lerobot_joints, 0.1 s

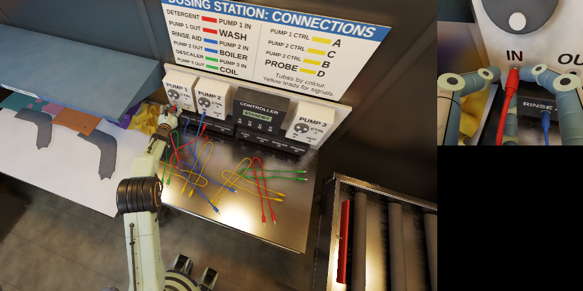R joints -28 43 82 25 -30 102, 732 348 1079, 93 28 -25, 10 -83 -56, 26, tips 0 -21 147, 18 11 147, -18 11 147. Torso joints 280. Base. Camera 199 -141 1909, 44 20 -88, 38 -93 -2
{"j1.pos": -28.3, "j2.pos": 42.5, "j3.pos": 82.1, "j4.pos": 25.0, "j5.pos": -29.6, "j6.pos": 102.4, "grip.pos": 18, "thumb_x.pos": 0.0, "thumb_y.pos": -21.2, "thumb_z.pos": 146.6, "index_x.pos": 18.3, "index_y.pos": 10.6, "index_z.pos": 146.5, "middle_x.pos": -18.2, "middle_y.pos": 10.6, "middle_z.pos": 146.6, "t1.pos": 280.0, "forward.pos": 0.0, "left.pos": 0.0, "turn_left.pos": 0.0}

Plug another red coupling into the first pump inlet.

{"j1.pos": -28.3, "j2.pos": 42.1, "j3.pos": 82.7, "j4.pos": 25.0, "j5.pos": -29.9, "j6.pos": 102.5, "grip.pos": 19, "thumb_x.pos": 0.0, "thumb_y.pos": -21.3, "thumb_z.pos": 146.6, "index_x.pos": 18.0, "index_y.pos": 10.4, "index_z.pos": 146.4, "middle_x.pos": -19.0, "middle_y.pos": 11.0, "middle_z.pos": 146.4, "t1.pos": 280.0, "forward.pos": -0.1, "left.pos": 0.0, "turn_left.pos": 0.0}
